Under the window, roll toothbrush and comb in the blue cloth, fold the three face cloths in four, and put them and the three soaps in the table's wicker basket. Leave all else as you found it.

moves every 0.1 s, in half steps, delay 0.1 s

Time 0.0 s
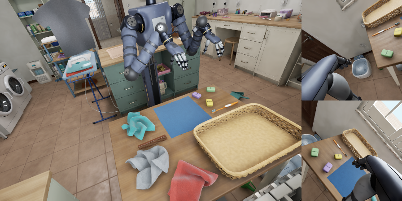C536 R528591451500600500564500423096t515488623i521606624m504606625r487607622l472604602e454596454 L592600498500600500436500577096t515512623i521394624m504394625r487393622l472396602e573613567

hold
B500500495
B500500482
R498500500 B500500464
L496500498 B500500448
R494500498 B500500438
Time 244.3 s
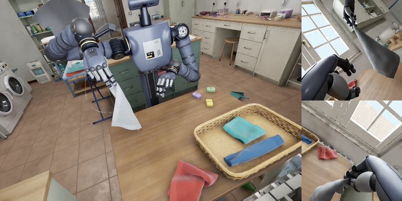C536 R452562366511599494534491407000t516545624i528551626m506544623r490543556l478542551e371541430 L497607403471571435529571564036t515479624i524428625m506428625r490460566l479461560e562639496

hold
hold
hold
hold
hold
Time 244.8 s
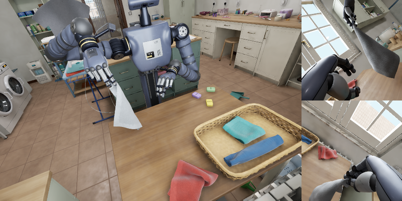C536 R452562366511599494534491407000t516545624i528551626m506544623r490543556l478542551e371541430 L497607403471571435529571564036t515479624i524428625m506428625r490460566l479461560e562639496

hold
hold
hold
hold
hold
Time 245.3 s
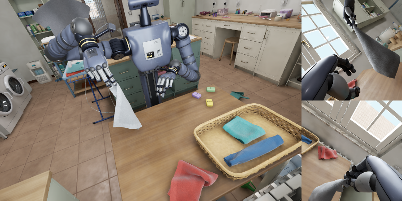C536 R452562366511599494534491407000t516545624i528551626m506544623r490543556l478542551e371541430 L497607403471571435529571564036t515479624i524428625m506428625r490460566l479461560e562639496

hold
hold
hold
hold
hold
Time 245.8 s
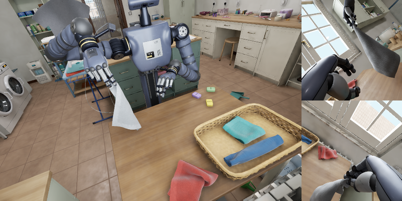C536 R452562366511599494534491407000t516545624i528551626m506544623r490543556l478542551e371541430 L497607403471571435529571564036t515479624i524428625m506428625r490460566l479461560e562639496

hold
hold
hold
hold
hold
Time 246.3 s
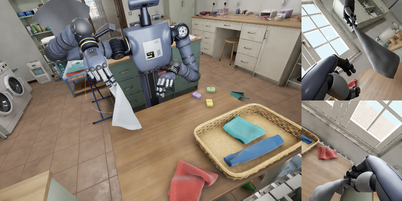C536 R452562366511599494534491407000t516545624i528551626m506544623r490543556l478542551e371541430 L497607403471571435529571564036t515479624i524428625m506428625r490460566l479461560e562639496

hold
hold
R500500500500498500500 L498502498506500506500e509496493
L496504496511498515500e515492485
R500500500498496502500 L496506494513498517500
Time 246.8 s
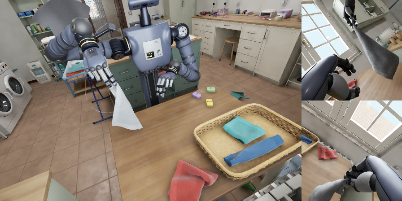C536 R452562366511599495535491407000t516545624i528551626m506544623r490543556l478542551e371542430 L497607403469571437527570566036t515479624i524428625m506428625r490460566l479461560e564638495

R500498502496494502500 L496504494513498517500e507494488
R500498502496490502500 L496502494515500517500e513490485
R500498502496488502500 L496504494515500515500
R500500502494488504500 L496506494513498515500e498498494
R500500502492486503500 L496504496513498517500e505496492
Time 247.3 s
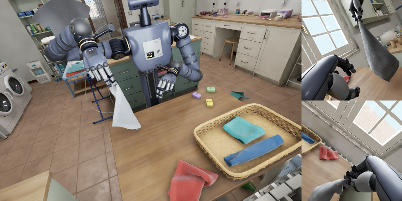C536 R452562366510599492542488410000t516545624i528551626m506544623r490543556l478542551e370543430 L495608401458573446515564575036t515479624i524428625m506428625r490460566l479461560e565636492

R498500504492482503500 L496504496513498517500e515492487
R500500504492480503500 L496506494513498517500
R500500502492480503500 L496506494513498515500
R498498502490478503500 L496504494513500517500
R498498504488476503500 L494504496513500517500e505494492
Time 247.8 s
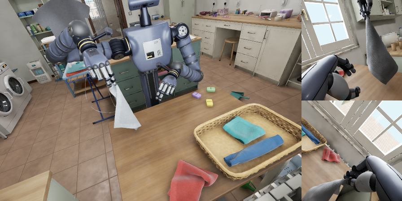C536 R452562366508599486558483420000t516545624i528551626m506544623r490543556l478542551e368546432 L494610400448572454505556583036t515479624i524428625m506428625r490460566l479461560e565636490

R498500504488474505500 L494506496515498515500e517488489
R498500504488472505500 L496506494515498515500
R498500504488472505500 L498506494513500517500
R498500504488472505500 L496506494513498517500
R498500504488472505500 L494506496513498517500
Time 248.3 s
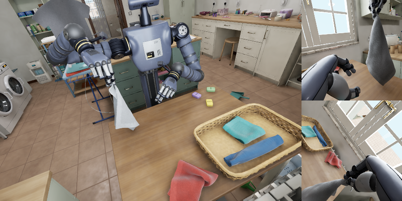C536 R451562367509597476576478439000t516545624i528551626m506544623r490543556l478542551e366549434 L492611399438569463496545589036t515479624i524428625m506428625r490460566l479461560e566635489

R498500502488474505500 L494504496513498517500e507496492
R498500502490480503500 L496506494513498515500e519490487
R500500502494484504500 L498506494513500515500
R500500502494484504500 L496506494513500517500
R498498502492484503500 L496506496513498517500
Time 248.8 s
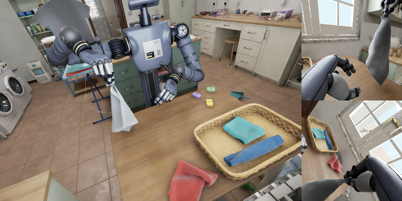C536 R451562367510595469588477458000t516545624i528551626m506544623r490543556l478542551e365551435 L491613397428563471490532594036t515479624i524428625m506428625r490460566l479461560e567634487

R498498502492484501500 L496506496515498517500e506496494
R500500504494484504500 L496506496513498515500e519488489
R500500502494484504500 L496506494513498515500
R500500502492484503500 L496506494513500517500
R498500502492484503500 L494506494513500517500
